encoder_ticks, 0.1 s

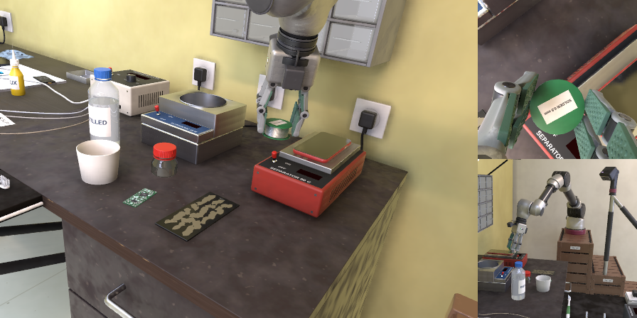R joints -70 49 74 -14 43 45, 615 592 137, 23 17 -96, 57 -82 -1, 52. Camera -6 292 355, 78 47 -41, 56 -82 11
1248,2609,2895,1891,2538,2554,52

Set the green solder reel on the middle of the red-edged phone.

1296,2600,2913,1900,2522,2504,38
